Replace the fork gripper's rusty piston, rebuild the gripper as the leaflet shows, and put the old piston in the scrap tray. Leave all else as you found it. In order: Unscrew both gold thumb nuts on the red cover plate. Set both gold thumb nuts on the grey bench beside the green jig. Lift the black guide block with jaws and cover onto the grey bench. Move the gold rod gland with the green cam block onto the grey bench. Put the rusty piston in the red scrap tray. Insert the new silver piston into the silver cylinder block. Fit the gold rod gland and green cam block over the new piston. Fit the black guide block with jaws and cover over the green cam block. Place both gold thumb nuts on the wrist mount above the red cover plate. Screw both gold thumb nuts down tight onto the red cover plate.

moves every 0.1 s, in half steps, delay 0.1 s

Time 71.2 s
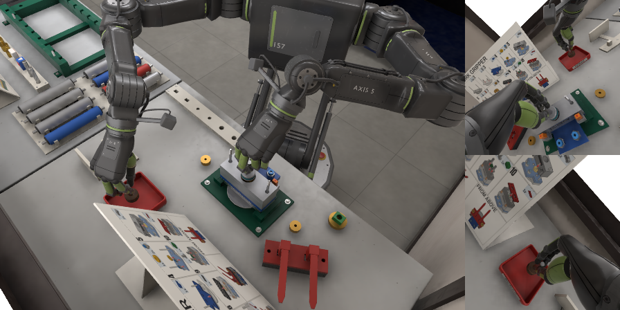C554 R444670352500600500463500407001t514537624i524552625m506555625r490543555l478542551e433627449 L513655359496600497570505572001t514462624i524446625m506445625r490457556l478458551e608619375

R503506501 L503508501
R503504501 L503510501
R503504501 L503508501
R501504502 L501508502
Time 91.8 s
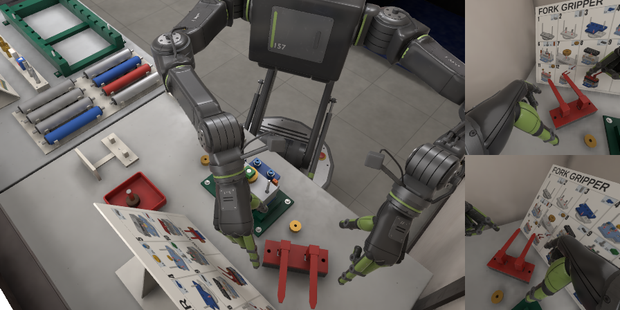C554 R516662320543590493482500402071t515488623i515605624m506544574r490540566l478539560e468630418 L558660312457590508517500599071t515511623i516395624m506456582r490460566l478461559e640633382

Lt500501500m500500495
hold
hold
Lm500500499
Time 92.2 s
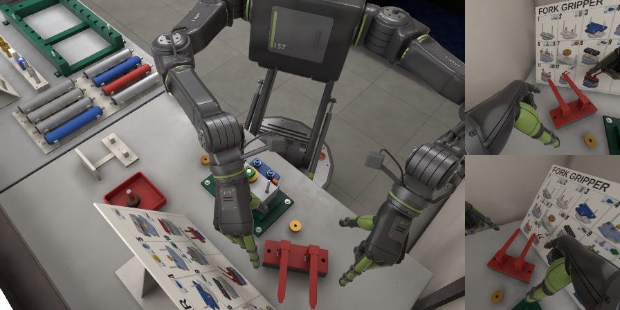C554 R516662320543590493482500402071t515488623i515605624m506544574r490540566l478539560e468630418 L558660312457590508517500599072t515512623i516394624m506457574r490460566l478461559e640633382

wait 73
R499500503t500502501i500499500 L498500504t500499501i500502501
R507512500t500518501i500488501 L491512505t499488502i499517502
R515526498t500517502i500488501 L484524505i499513501
R520532498500498500500t500513500i500489500 L480532505500498500500t500487501i500512500
R520536498i500497500 L478536506i500503500
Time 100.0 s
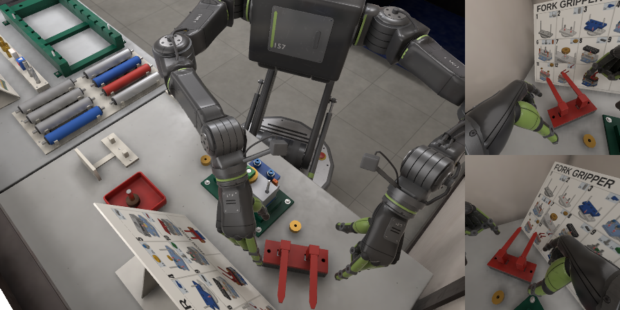C554 R518665320543590493482500402051t515502625i515593626m506544574r490540566l478539560e469631417 L557663313457590508517500599057t515504624i515408626m506457574r490460566l478461559e639634382

R518538499t500503500i500496500 L482538506i500504500
R512538500t500504500 L487540505t500497498
R505540501t500508500i500493500m500500497r500500498l500500498 L491538505t500501500i500505500m500500499
R503538501t500502500i500499500m500500499r499500500l501500500 L496538505t500497500i500501500m501500500
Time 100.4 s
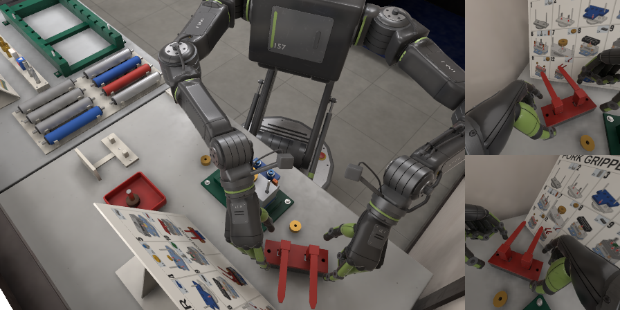C554 R522675319543590493483501401042t515508624i515587626m506544574r490540566l478539560e471637416 L553673313457590507516500599045t515495624i515414625m506457574r490460566l478461559e638639381

R501534502t500497500m500500501r500500501 L499532503t500495500i500505500m500500499e501510502
R499528503l500500501 L499528503t500497500i500498500m500500501e501506502
R498520504m500500501 L499520503
R498516504 L499516503
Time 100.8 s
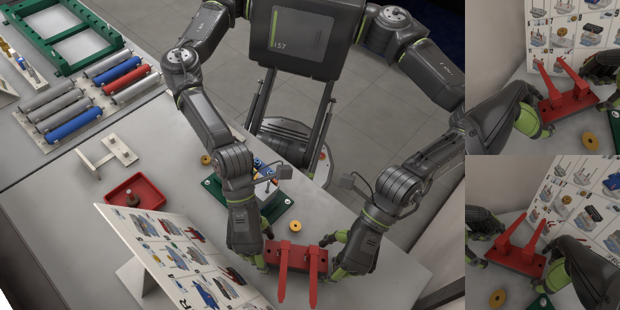C554 R522683319543590493483501401042t515508624i515586626m506544574r490540566l479539560e472640416 L553681313457590507516500599041t515492625i515415626m506457574r490460566l478461559e638641382

R499506503 L499506503
hold
Lm500500499
hold
hold
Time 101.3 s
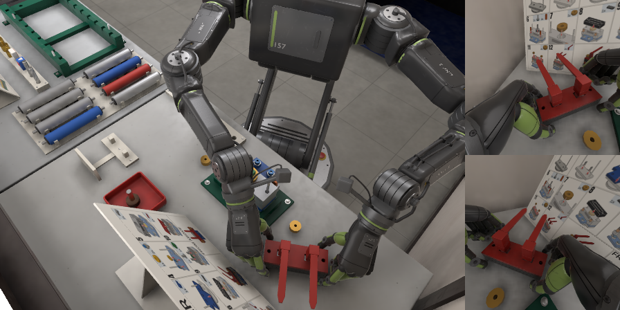C554 R522684319543590493483501401043t515507624i515586626m506544574r490540566l478539560e472641416 L553682313457590507516500599043t515493625i515414626m506456574r490460566l478461559e638641382

hold
L498496501
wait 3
Rt500505500i500496500 Lt500497500i500504500
hold
Ri500496500 Lt500497500i500504500
Rt500504500i500496500 Lt500497500i500505500
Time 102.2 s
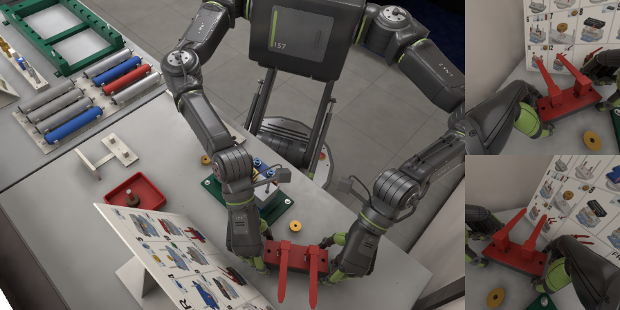C554 R522684319543590493483501401037t515511624i515583626m506544574r490540566l478539560e472641416 L553682313457590507516500599038t515490625i515417626m506456574r490460566l478461559e638641382

Ri500496500 Lt500497500i500505500
Rt500503500i500495500 Lt500497500i500505500
Rt500499500i500495500 Lt500497500i500505500
Ri500495500 Lt500497500i500505500
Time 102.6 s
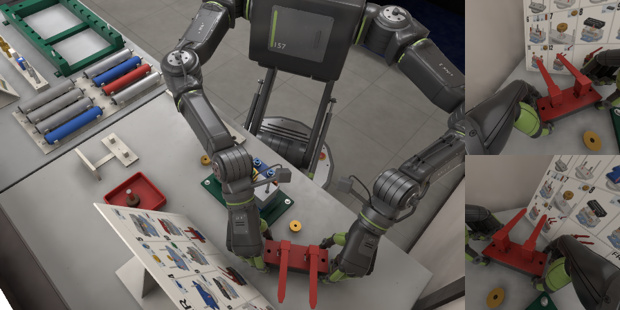C554 R522684319543590493483501401032t515513624i515576626m506544574r490540566l478539560e472641416 L553682313457590507516500599031t515486625i515424626m506457574r490460566l478461559e638641382

Ri500498500 Lt500496500i500501500
Rt500509499i500491498m500500499r500500499l500500499 Lt500496499i500506499
Rt501519497i501483496m500500497r500500497l501500497 Lt501486498i502515497m500500498r500500498l501500498
Rt502526495i503476494 Lt502478496i503523495m500500497r500500497
Rm500500497r500500497l501501497 Lt501476495i503525494m500500497r500500497l501500497
Rt502526495i503475494m500500497r500500497l501500497 L499496503t502475495i503525493m500500497r500500497
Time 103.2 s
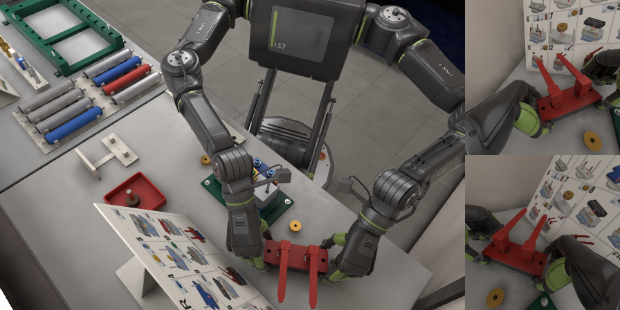C554 R522684319543590493483501401029t515515624i516574625m506544572r490540563l479539557e472641416 L553683313457590507516500599029t515485624i515425625m506456572r490460564l479460557e638641382

Rt502525495m500500497r500500497l500500498 Li503525493m500500497r500500497l500500498
Rm500500497r500500497l500500498 Lm500500497r500500497l500500498
Lm500500497r500500497l500500498
R499490503m500500497r500501497l500501498 L499490503
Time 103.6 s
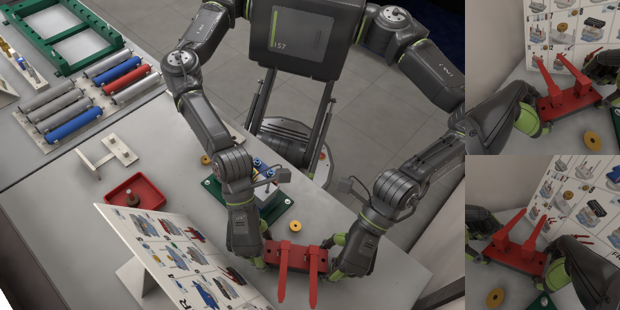C554 R522684319543590493483501401029t515515624i515574625m506544568r491540560l479540554e472641416 L553683313457590507516500599029t515485624i516426625m506456568r490460560l479460555e638641382

R499480503 L499480503m500500497r500499498l500499498
R499466503m500500497l500501498 L499464503498500501500
R499452503497498499500r499501498 L499450503
R499440505 L499438503m500499498r500499498l500499498
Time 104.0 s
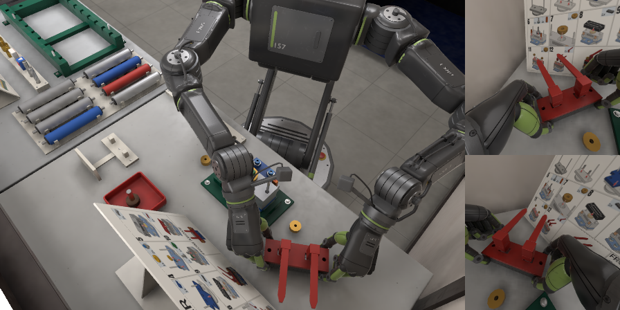C554 R522680319543590493483500401029t515515624i515574625m506544564r491541557l479541552e471638416 L553678313457590507516500599029t515485624i515426625m506456565r490459558l478459552e638639382

R499430505t502526495m500501499r499501499l500501499 L499430503
R498424504 L499426503
R499420503 L499420503r499498499
R496420509500502500500 L496418505500502500500e488464495
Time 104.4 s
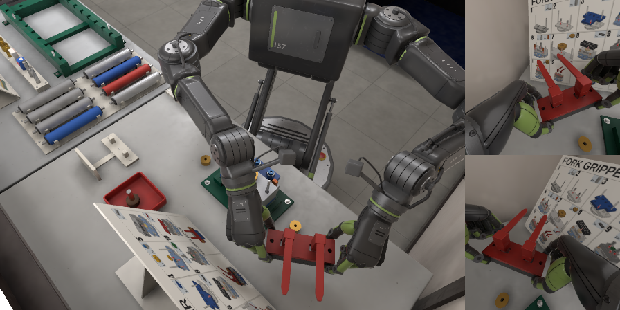C554 R522668319543590493484500401029t515515624i515574625m506545563r490542556l478542551e471632416 L553666313457590507516500599029t515485624i516426625m506455563r490459556l478459551e637635381

R492422521500506500500 L491422512500506500500e489464497
R483434538500512500500 L479434524499512498500
R472452558500518500500 L468452537499518498500
R466470573500522500500 L460470547500522500500
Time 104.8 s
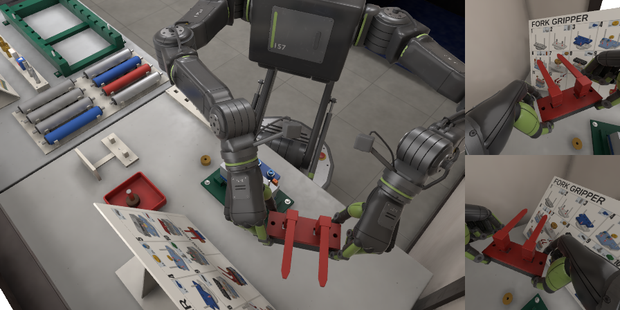C554 R520652324542590490477500403029t515515624i515574626m506545563r490542556l478542551e464622420 L550650317458590509522500598029t515485624i515426625m506455563r490457556l478458551e634628380

R465486579500524500500 L458486550500526500500
R467496578502524499500 L458494548500526500500
R469500577502524499500 L458496548501526502500
R469498577500524500500 L457496549501526502500
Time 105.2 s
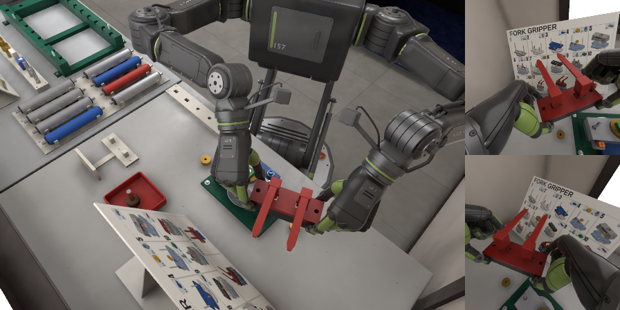C554 R513650340540590482459500409029t515515624i515574626m506545563r490542556l478542551e451619430 L541648327461590517540500592029t515485624i516426625m506455563r490457556l478458551e632628379

R468496575500524500500 L457496549498524501500
R470498571503524501500 L458496548498524501500e483496494
R473498565503520501500 L461496544500522500500
R478498557502518499500 L467494538500520500500
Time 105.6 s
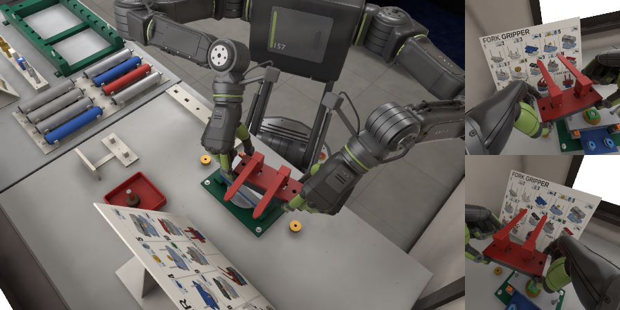C554 R506650355536590475443500418029t515515624i515574626m506545563r490542556l478542551e443616438 L532648338464590524556500583029t515485624i516426625m506455563r490457556l478458551e628628378

R481498551502516499500 L470496536500516500500
R484496544501514502500 L474496531501514502500
R487496538501512502500 L479496527501512502500
R489496529500510500500 L483496519500510500500
